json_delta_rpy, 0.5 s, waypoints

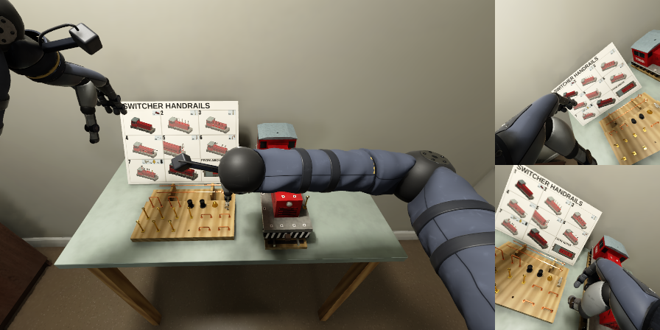R 494 37 973, 7 16 -98, 99 -11 6, 8, tips 16 30 124, 15 63 125, 6 44 74, -10 40 66, -21 39 60. L 539 288 1153, 0 0 -100, -100 0 0, 96, tips 15 12 123, 21 -106 124, 4 -106 125, -13 -107 122, -28 -104 102. Base. Camera 135 -2 1375, 76 -2 -65, -2 -100 0

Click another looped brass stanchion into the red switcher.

{"right": {"position": {"x": -10.5, "y": 167.0, "z": -72.3}, "rotation": {"roll": 0.1, "pitch": -0.1, "yaw": 0.0}, "thumb": {"thumb_x": 0.0, "thumb_y": -0.5, "thumb_z": 0.0}, "index": {"index_x": -0.3, "index_y": 0.5, "index_z": -0.2}, "middle": {"middle_x": -0.1, "middle_y": 0.1, "middle_z": 0.2}, "ring": {"ring_x": 0.0, "ring_y": 0.0, "ring_z": -0.1}, "little": {"little_x": 0.2, "little_y": 0.0, "little_z": 0.1}}, "left": {"position": {"x": -0.1, "y": 0.0, "z": 0.0}}}
